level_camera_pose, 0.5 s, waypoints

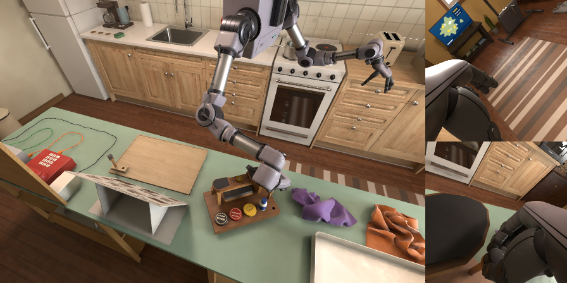R 245 770 463, -1 100 1, 80 0 60, 15, tips 15 29 124, 21 59 126, 5 59 126, -12 43 56, -28 40 51. L 920 636 1033, 0 100 0, -79 0 61, 96, tips 15 12 123, 26 -105 124, 5 -106 125, -16 -106 122, -40 -102 103. Base. Camera 892, -1 72 69, 100 1 0
R561692366499600501580500560015t500500500i500500500m500500500r500500500l500500500 L730659508500600500421500561096t500500500i500500500m500500500r500500500l500500500 B500500500

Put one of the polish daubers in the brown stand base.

R561695366499600501580500560000t501518494i499489496m500493497
